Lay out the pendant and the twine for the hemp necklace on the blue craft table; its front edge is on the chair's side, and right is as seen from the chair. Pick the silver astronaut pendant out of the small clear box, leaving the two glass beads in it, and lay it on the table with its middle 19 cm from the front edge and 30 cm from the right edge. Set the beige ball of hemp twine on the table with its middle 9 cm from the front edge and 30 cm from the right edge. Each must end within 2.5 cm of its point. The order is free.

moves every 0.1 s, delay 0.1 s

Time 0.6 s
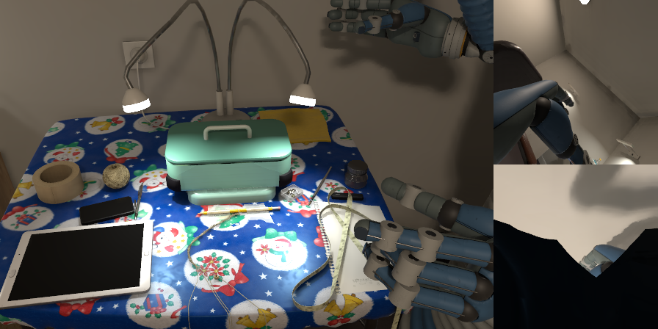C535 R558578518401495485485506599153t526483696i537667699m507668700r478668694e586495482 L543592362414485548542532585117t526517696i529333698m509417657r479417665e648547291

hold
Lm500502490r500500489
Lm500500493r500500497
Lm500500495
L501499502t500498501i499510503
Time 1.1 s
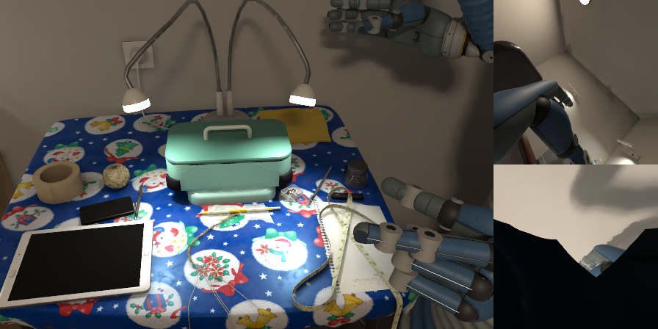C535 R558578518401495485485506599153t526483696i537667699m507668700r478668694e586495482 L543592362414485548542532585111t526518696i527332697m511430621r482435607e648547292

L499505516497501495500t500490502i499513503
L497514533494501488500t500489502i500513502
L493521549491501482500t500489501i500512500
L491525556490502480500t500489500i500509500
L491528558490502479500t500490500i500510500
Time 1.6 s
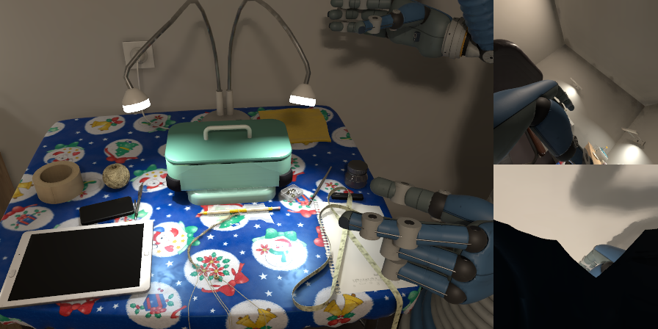C535 R558578518401495485485506599153t526483696i537667699m507668700r478668694e586495482 L542598372413499549547532583088t527505698i527351700m511430620r482435607e644547293

L492529558489503479500t500490500i500510500e468501520
L493529558489503478500t500490500i500509500e467501522
L493528558489503478500t500490500i500510500
L493527558489503478500t500491500i500510500
L492525558489503478500t500491500i500510500
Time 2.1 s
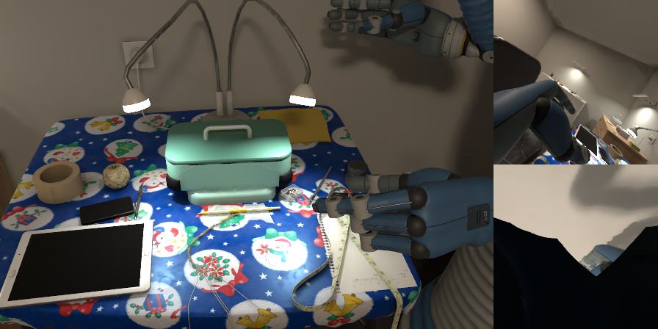C535 R558578518401495485485506599153t526483696i537667699m507668700r478668694e586495482 L538613396419532549558528577064t527488698i527366700m511430620r482435607e631548302

L492526558489503478500t500491500i500511500
L493528557489503478500t500491500i500512500
L493529557489503479500t499491500i500511500e458497545
L492528556489503479500t500490500
L490527555489503479500t500490500
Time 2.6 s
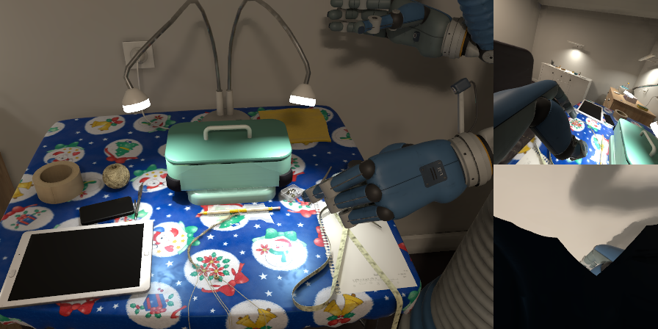C535 R558578518401495485485506599153t526483696i537667699m507668700r478668694e586495482 L535627419435562544567520571042t526475698i527383700m511430620r482435607e612546319

L489525554490503479500t500499499i500504499
L490524552490503479500t500492498i501511498m500500497r500500496e466492554
L492523551490503480500t500497500i500500499m500500501r500501500e470495554
L494522547491502482500i500497500m500500501r500500501e474497552
L494521543492502483500e478499551
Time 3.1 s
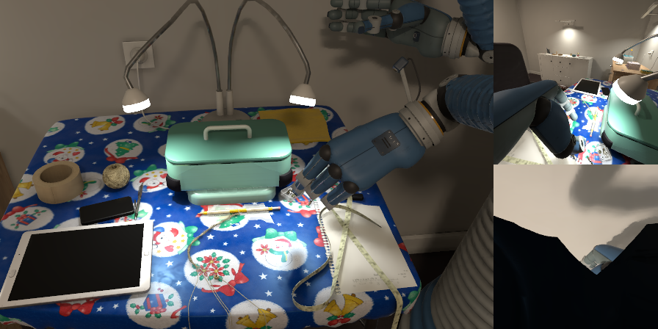C535 R558578518401495485485506599153t526483696i537667699m507668700r478668694e586495481 L532641440458584535574509567030t526465698i527389699m511430619r482436605e597544341

L493520540492502484500e482501547
L492519538493502485500
L495514528494502489500
L498507516
hold
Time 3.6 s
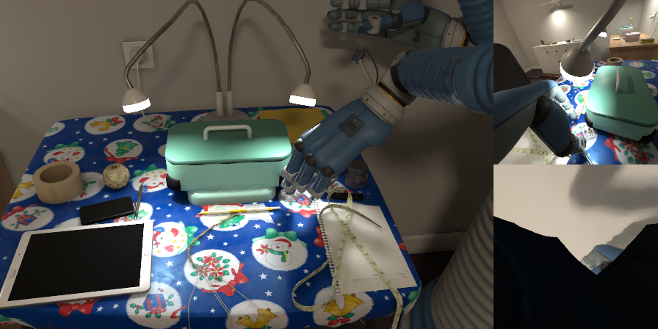C535 R558578518401495485485506599153t526483696i537667699m507668700r478668694e586495481 L531650455478594526576499565032t526465698i527386699m511430620r482435607e590545361

hold
hold
hold
hold
hold
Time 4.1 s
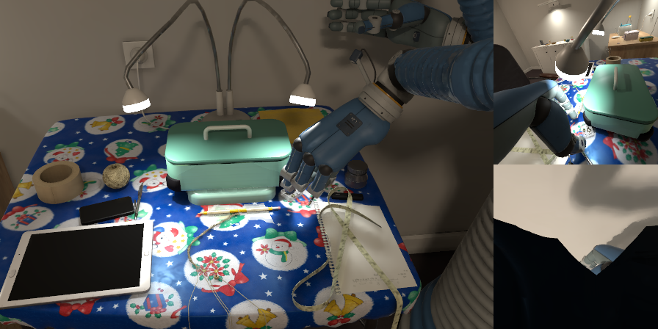C535 R558578518401495485485506599153t526483696i537667699m507668700r478668694e586495481 L531650456478594526577500564032t526465698i527385699m511430620r482435607e589544363

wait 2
L500504501
L500510502
L499515503
L499515504
L498513505
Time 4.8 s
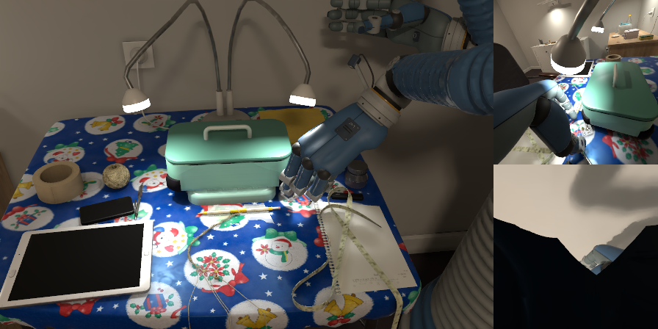C535 R558578518401495485485506599153t526483696i537667699m507668700r478668694e586495481 L530654456479594526577500564032t526465698i527385699m511430620r482435607e589546364

L496509505
L496507506
L495505506
L495504506
L496502506
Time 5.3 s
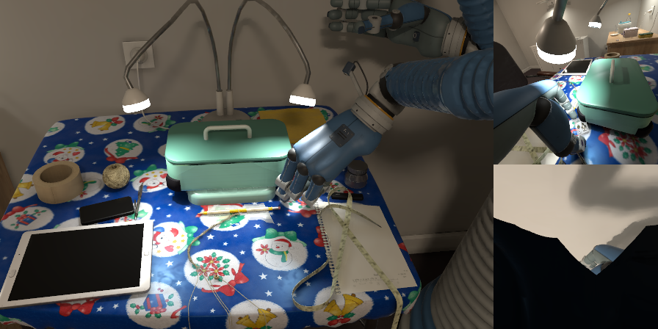C535 R558578518401495485485506599153t526483696i537667699m507668700r478668694e586495481 L528658459479594526577500564032t526465698i527385699m511430620r482435607e589549368

L497501504
hold
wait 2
Lt500495500i500502501
Lt500494500i500503501
Lt500494500i500504500
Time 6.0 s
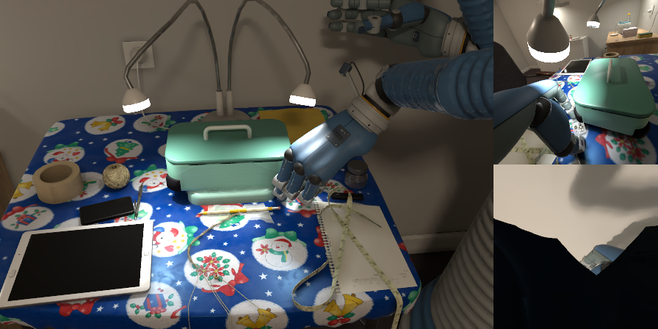C535 R558578518401495485485506599153t526483696i537667699m507668700r478668694e586495481 L527659460478594526577500564031t527464698i527385700m511430620r482435607e589549370

Lt500495500i500507500
Lt500495500i500507500
Lt499496500
Lt499500500i500502500
Lt500497499i501505499m500500499r500500499
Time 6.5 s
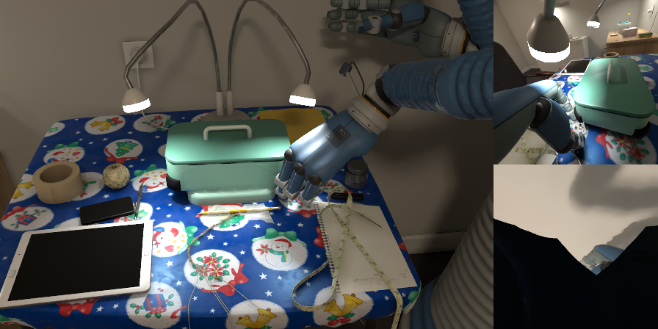C535 R558578518401495485485506599153t526483696i537667699m507668700r478668694e586495481 L527659460478594526577500564020t527457698i528392701m511430620r482435607e589549370

Lt501495498i501507498m500501495r500500495
hold
Lt501493499i501506499m500501495r500500495
Lm500500495r500500495
Lm500500495
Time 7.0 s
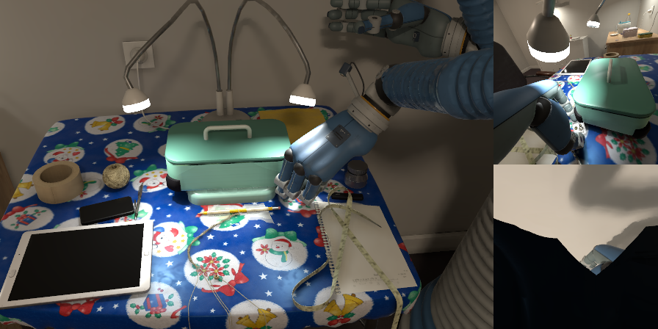C535 R558578518401495485485506599153t526483696i537667699m507668700r478668694e586495481 L527659460478594526576500564018t527457698i528395700m511431615r482435602e589550370

Li500506499m500500495r500499496
L501498500m500500495r500499496
hold
Lt501494499m500499497r500499497
L502498500
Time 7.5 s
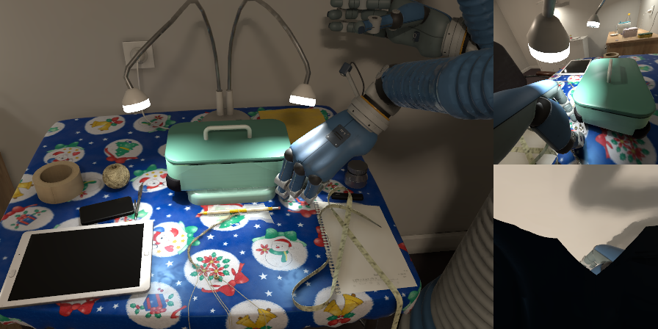C535 R558578518401495485485506599153t526483696i537667699m507668700r478668694e586495481 L527659460478594526576500564018t527456698i528394700m511431607r482434595e589549370

Lm500498498r500498498
hold
L501498500
hold
hold
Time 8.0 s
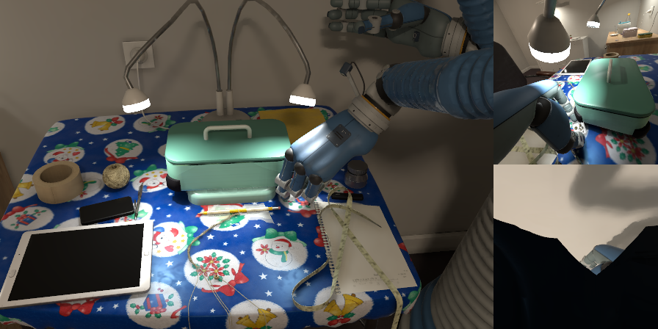C535 R558578518401495485485506599153t526483696i537667699m507668700r478668694e586495481 L527659460478594526577500564019t527456698i528394700m511429604r482432592e589549370

L504497498
L507495496
L509493493
L509491490
L507490487500502500500e503495483
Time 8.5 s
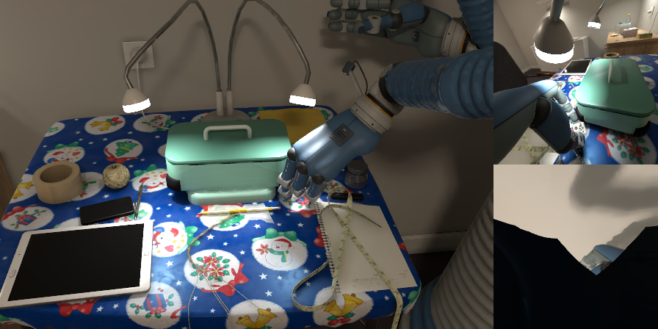C535 R558578518401495485485506599153t526483696i537667699m507668700r478668694e586495481 L529658459478594526576500564019t527456698i528394700m511428604r482432592e589549368

L503489483500506500500e504491476
L495489477500512500500e507486464
L488490471500518500500
L484492467500522499500
L482492466500523500500
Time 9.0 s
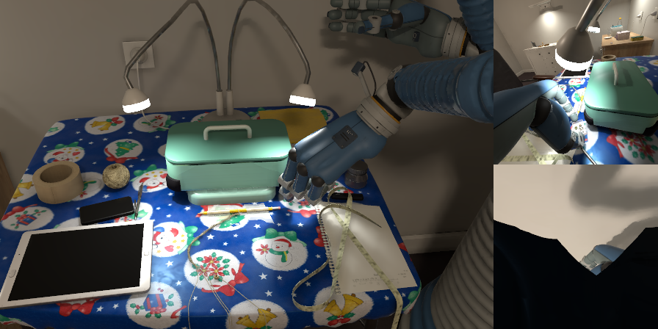C535 R558578518401495485485506599153t526483696i537667699m507668700r478668694e586495481 L528655452481594528583500556019t527456698i528394700m511428604r482432592e591544357

L481491465500524500500
L481491464501524500500
L482495461501524500500e520481457
L484499459501524500500
L486504458501523501500
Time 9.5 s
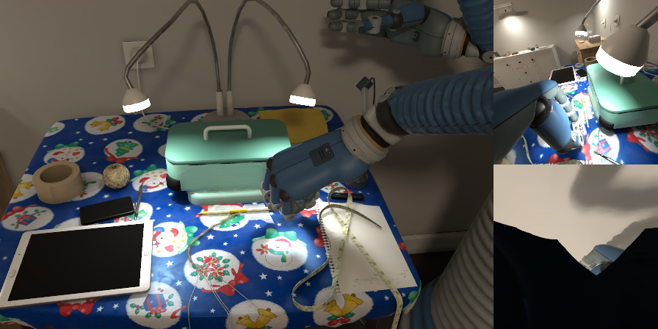C535 R558578518401495485485506599153t526483696i537667699m507668700r478668694e586495481 L521653439492594533597500524019t527456698i528394700m511428604r482432592e597533338

L486506458501523501500
L485505458500523501500
L485504459500522501500
L488503467500517501500
L493505477500511501500
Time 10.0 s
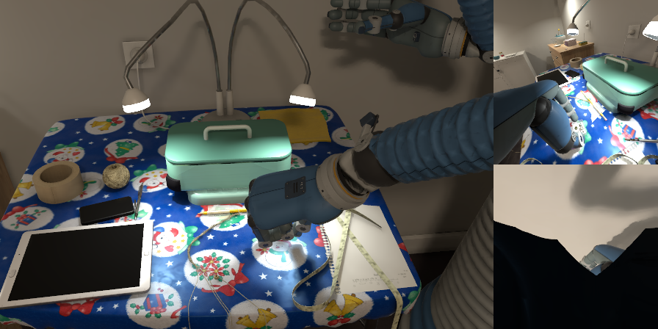C535 R558578518401495485485506599153t526483696i537667699m507668700r478668694e586495481 L515656422504594534599499489019t527456698i528394700m511428604r482432592e602524329

L497506489
L499508496
L500506500
hold
hold
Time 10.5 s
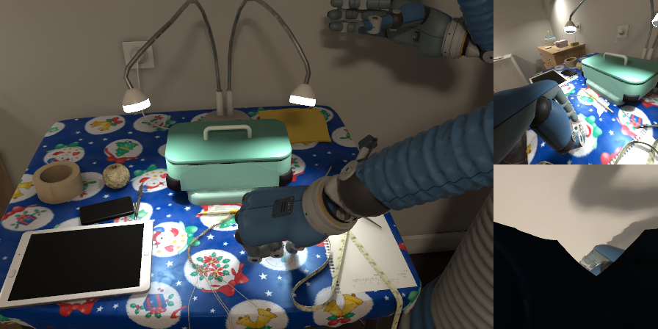C535 R558578518401495485485506599153t526483696i537667699m507668700r478668694e586495481 L513659416508594534598500479019t527456698i528394700m511428604r482432592e601523330

hold
Lt500496499i501505499
Lt500499500i500502500
Lt500501500i500499500
Lt500502500i500498500
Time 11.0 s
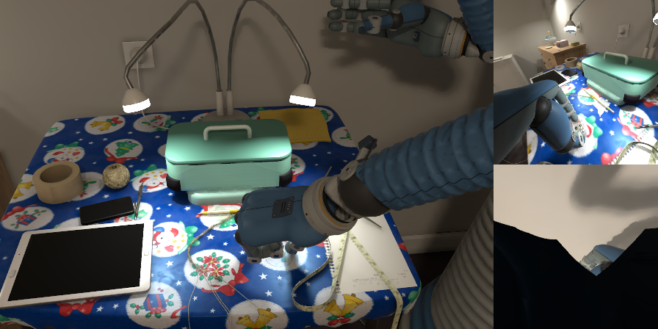C535 R558578518401495485485506599153t526483696i537667699m507668700r478668694e586495481 L513659416507594534598500479019t527456698i528394700m511428604r482432592e601523330

Lt500503500i499496500
Lt500504500i499495500
Lt500509500i499492500m500500503r500502506
Lt499508499i499494499m500504507r500503510
Lt499507499i500497499m500503508r500503510
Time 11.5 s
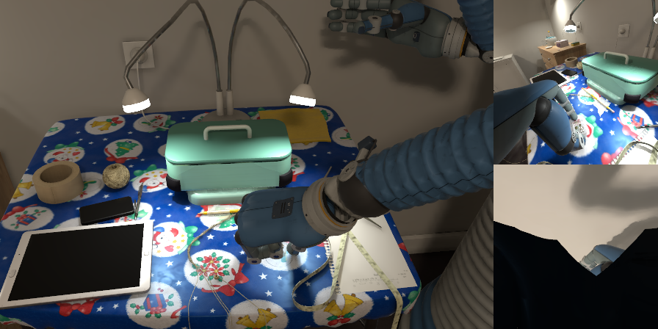C535 R558578518401495485485506599153t526483696i537667699m507668700r478668694e586495481 L512660416507594533598500479027t527462698i527388700m511429605r482433594e601523330

Lt499501500m499500510r500501507
L502498502499500500500t500499500m499498508r500500504
L503497504493500501500t500498500r500500503
L503496506486500502500t500498500m500499503e485485525
L503495508481500503500m500500502e481478534
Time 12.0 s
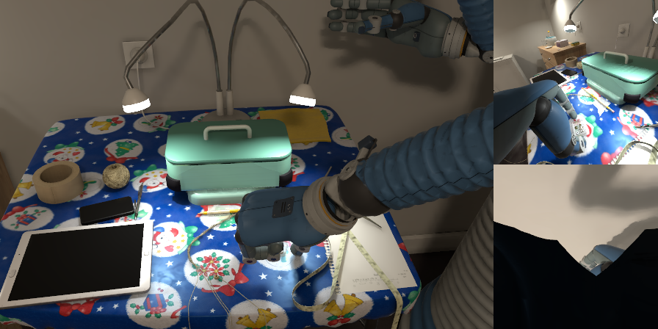C535 R558578518401495485485506599153t526483696i537667699m507668700r478668694e586495481 L513660416507595532598500479033t527466698i527384700m510430618r482435605e601522331

L504496509478500504500e478473543
L504496508477500504500e477472549
L504496507477501504500
L504497507477501503500
L503498507477501503500
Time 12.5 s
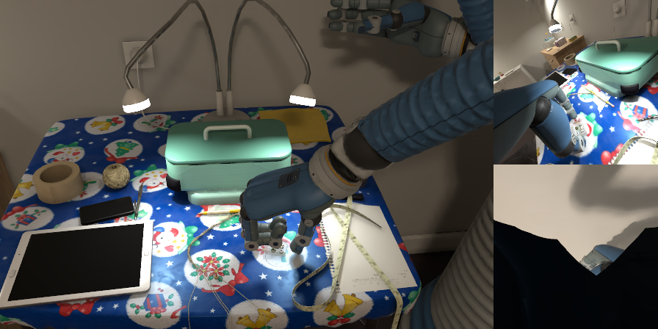C535 R558578518401495485485506599153t526483696i537667699m507668700r478668694e586495481 L513658418501600505598500480032t527465698i527384700m511430619r482435606e594513344

L503498508477500503500
L503499508477500504500
L503500508477500504500e485499566
L503501508477501504500e488503564
L503503508477501504500e490509565
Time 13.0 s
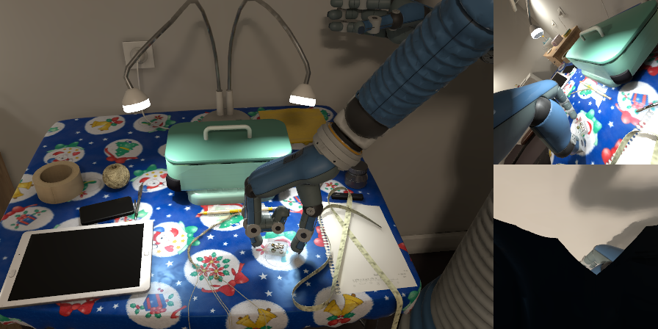C535 R558578518401495485485506599153t526483696i537667699m507668700r478668694e586495481 L513658418495597474598500481032t527465698i527384700m511430619r482435606e587507368

L502504507477501504500e492515565
L502506507477500504500e495519564
L503506507478500504500e497525561
L503503505484500503500
Lt500498500i499502500
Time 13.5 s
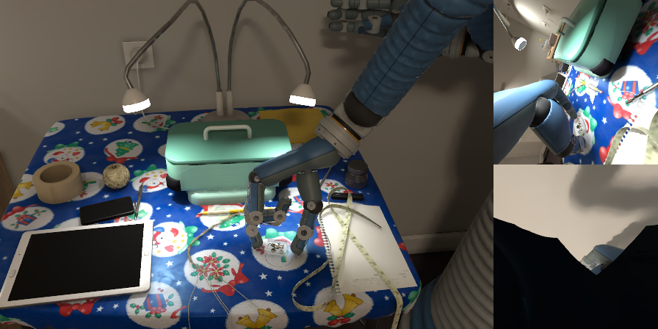C535 R558578518401495485485506599153t526483696i537667699m507668700r478668694e586495481 L513660419490584446598499481032t526465698i527384700m511430619r482435606e584511393

L502500501t501494499i500505499m500500496r500500497
Lt501491499i501509499m500501495r500500495
L501499499t501493499i501507499m500501495
Lt501498500i500503500m500500495r500500495
Lt501499500m500500495r500500495
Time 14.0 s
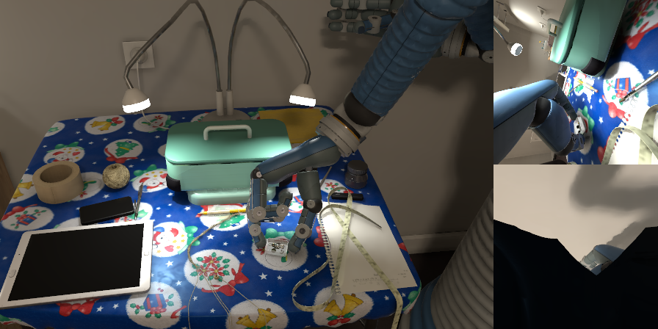C535 R558578518401495485485506599153t526483696i537667699m507668700r478668694e586495481 L514660420489579440598499480021t526458697i528391699m511431615r482435602e585513399

Li500501500m500500495
Lt500498500i500502500m500500495r500499496
Lm500499496r500499496
Lm500499497r500499497
Lt500497500i500503500m500498497r500498498
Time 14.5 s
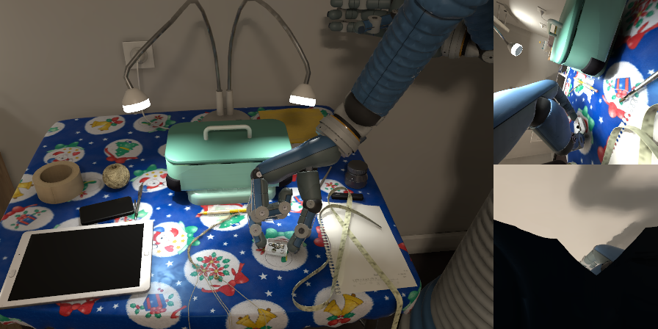C535 R558578518401495485485506599153t526483696i537667699m507668700r478668694e586495481 L514660420488579440598499480021t526457697i528391699m511431607r482434595e584513399

Lr500498498
hold
L501499499t501496500i501504500
L502496500
L502493500501500500500
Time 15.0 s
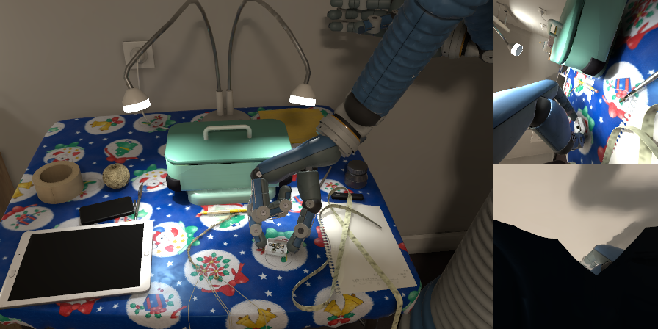C535 R558578518401495485485506599153t526483696i537667699m507668700r478668694e586495481 L514660420488579440598499480021t526457698i528392700m511429604r482432592e585513399

L501490498505501499500i500505499r500500501
L499488494511501498500t500497499i500503499m500500502r500500502
L497489491517500496500m500501504r500501503
L496490489521500495500m500501504r500501503
L496491489523500495500i501504500
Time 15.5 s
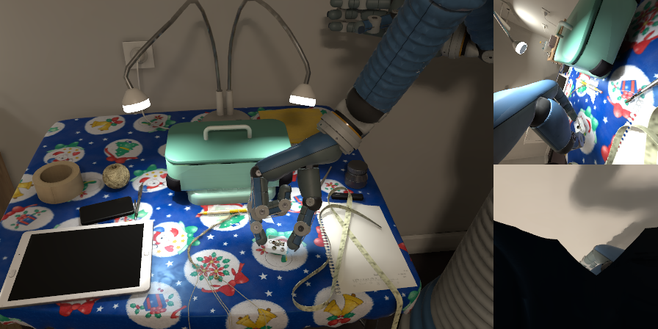C535 R558578518401495485485506599153t526483696i537667699m507668700r478668694e586495481 L514657419489584447598499479020t527456698i528392700m511429606r482433594e585508391

L496492488524500495500
L497492488524499495500t500496499i500505499m500499500e511502432
L496492489524499495500t500495499i500506498m500499498r500499498
L496492489524500495500i500506499
L496493488525500495500m500500498r500499498
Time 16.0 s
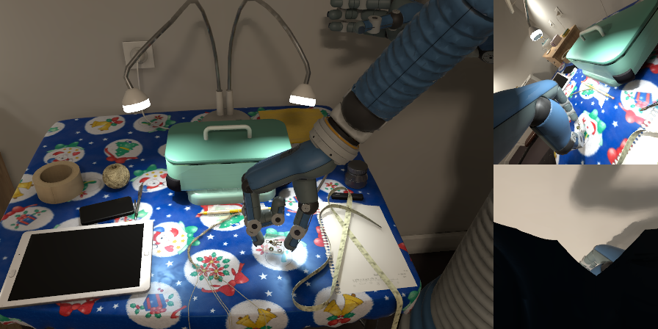C535 R558578518401495485485506599153t526483696i537667699m507668700r478668694e586495481 L512656417497597477598498479020t527456698i528393700m511429607r482433595e588504365

L495494487525500495500m500500498r500500498
L494496487524499495500
L494498487524499496500
L494499487524499496500
L495500487524499496500
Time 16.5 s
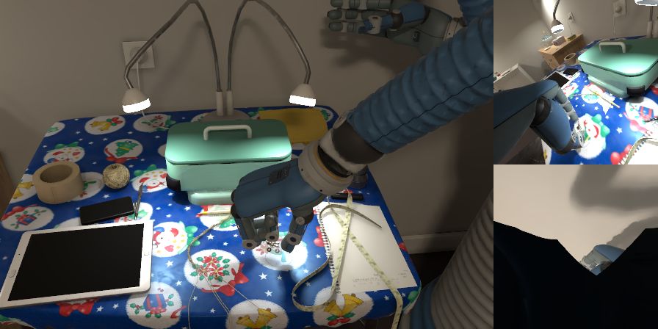C535 R558578518401495485485506599153t526483696i537667699m507668700r478668694e586495481 L510655414505599510598497478020t526456698i528393700m511429604r482432592e595508344

L495501487524499496500
L496501487524499496500
L497502487524499496500
L496502488524499496500
L496503488523499496500e500537500
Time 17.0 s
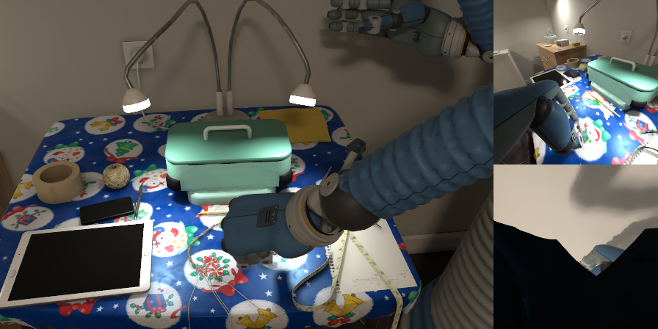C535 R558578518401495485485506599153t526483696i537667699m507668700r478668694e586495481 L508656411512590542597497477020t526456698i528393700m511429604r482433592e599517334

L497505490521499496500e499539504
L498506492519499497500e498541507
L499506494517499497500e499542508
L500506495514499497500
L500505496512499498500
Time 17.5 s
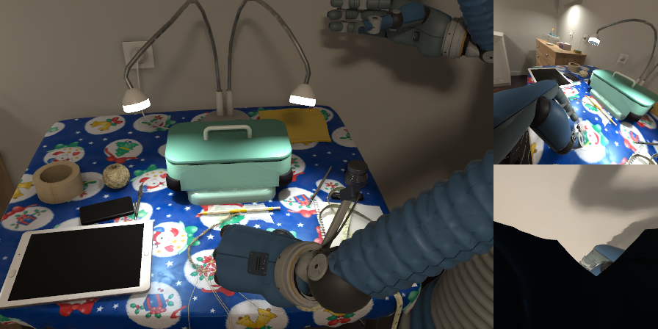C535 R558578518401495485485506599153t526483696i537667699m507668700r478668694e586495481 L507657408518572567597498476020t526456698i528393700m511429604r482433592e599531334

L501505498509499498500
L501503499
hold
hold
Lt500496500i501504499
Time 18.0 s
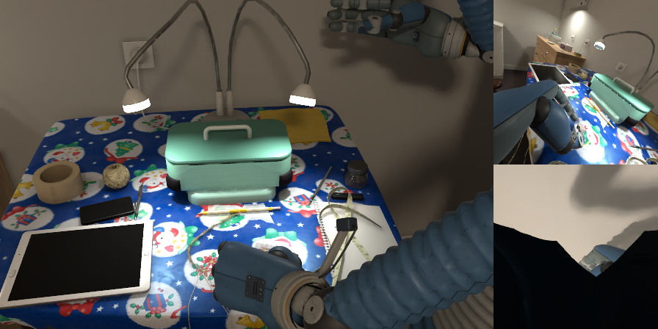C535 R558578518401495485485506599153t526483696i537667699m507668700r478668694e586495481 L507659408520563576597498476020t526456698i528393700m511429604r482433592e599540336

L501498501500499500500t500497500i500503499m500500502r500500502
Lm500500503r500501503
L501498500501499500500m500501504r500501504
L501499500503500500500
L501499499503500500500
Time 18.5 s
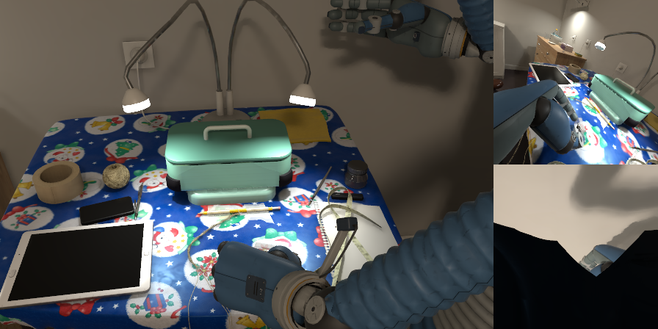C535 R558578518401495485485506599153t526483696i537667699m507668700r478668694e586495481 L507659408519562576597498477020t526457698i528392700m511429607r482433595e600540335

hold
hold
L502498501
Lm500500502r500500501
hold
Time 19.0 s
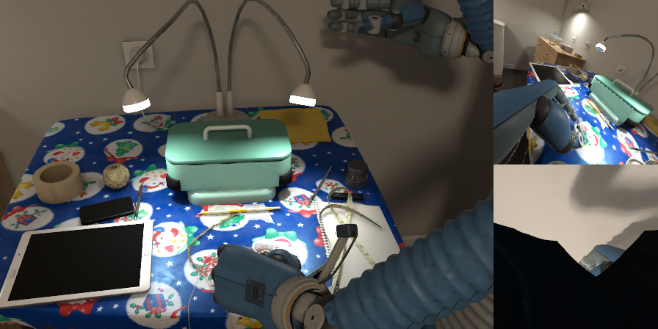C535 R558578518401495485485506599153t526483696i537667699m507668700r478668694e586495481 L507659407519560578597498477020t526457698i528392700m511430608r482433597e600542336

hold
hold
L501499500502500499500
L501500500503500499500
L501500500503500499500
L501499501
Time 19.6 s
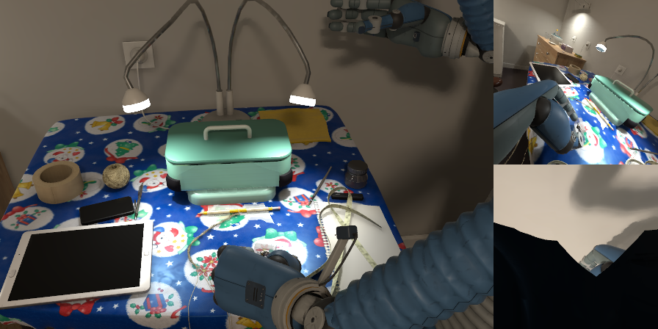C535 R558578518401495485485506599153t526483696i537667699m507668700r478668694e586495481 L507659407520559579597498477019t526457698i528392700m511430610r482433597e600544336

hold
hold
hold
hold
hold
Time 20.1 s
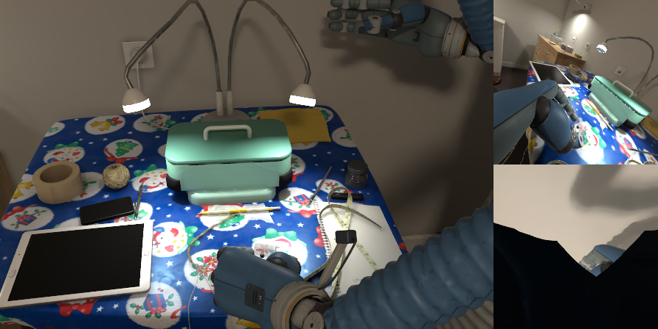C535 R558578518401495485485506599153t526483696i537667699m507668700r478668694e586495481 L507659407520557579597498477019t526457698i528392700m511430610r482433597e600545336

L502498502
hold
hold
hold
hold
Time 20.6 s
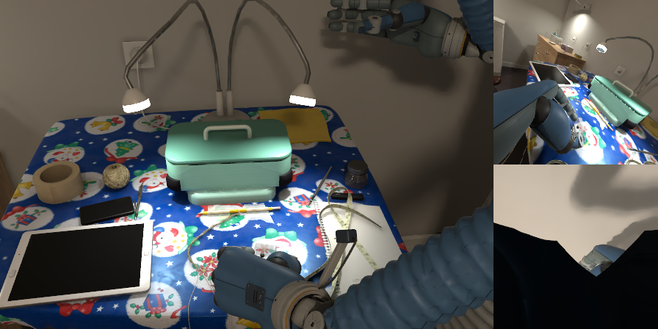C535 R558578518401495485485506599153t526483696i537667699m507668700r478668694e586495481 L507659408520557579597498477019t526457698i528392700m511430610r482433597e600545336

L502496504496500501500
L502494508491500502500
L503490512486500503500
L504486513483500504500
L505484514481500504500t500496499m500499500
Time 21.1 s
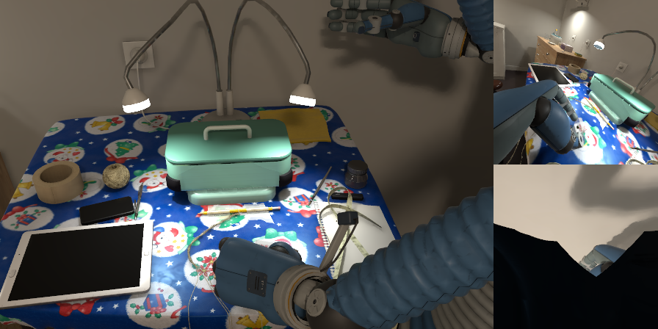C535 R558578518401495485485506599153t526483696i537667699m507668700r478668694e586495481 L507658410518565573597498478019t526457698i528392700m511430610r482433597e600539335

L505482514480501504500t501495499i501504499m500499499r500500499
L505484513479501504500i501505499m500499498r500500498
L506488512478501505500t501495499m500499497r500499497
L507492510477501505500m500500497r500499497
L508494510477502505500m500500497
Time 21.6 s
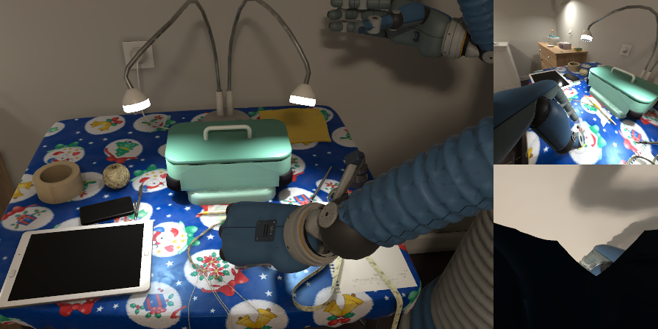C535 R558578518401495485485506599153t526483696i537667699m507668700r478668694e586495481 L508654413512585551598498479020t527456698i528393700m511429607r482433595e600521332

L507494510477502505500t500495499r500500498
L508495511476501504500
L507495512476501505500e485483529
L508496512476501504500e483482535
L507497512477501504500e481482542
